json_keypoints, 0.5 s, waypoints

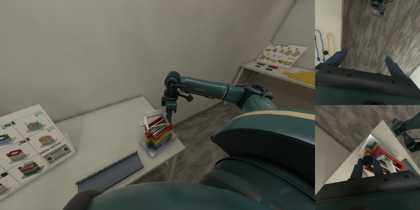R 408 -315 165, 0 0 -100, -82 57 0, 27. L 132 459 227, 0 0 -100, -100 0 0, 110. Base. Head -32 40. Camera 101 -46 577, 65 -41 -64, -53 -85 0
{"right": {"points": [407.4, -315.0, 285.1, 427.1, -328.9, 165.2, 388.4, -302.0, 165.0]}, "left": {"points": [131.4, 458.7, 347.3, 66.6, 459.1, 227.2, 196.6, 458.5, 227.4]}, "base": [0.0, 0.0, 0.000], "head": [-0.563, 0.698]}

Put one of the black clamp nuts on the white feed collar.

{"right": {"points": [406.6, -314.3, 285.7, 432.5, -332.2, 165.8, 381.2, -297.1, 165.6]}, "left": {"points": [131.2, 458.9, 347.2, 66.4, 459.2, 227.1, 196.4, 458.7, 227.4]}, "base": [0.0, 0.1, 0.000]}
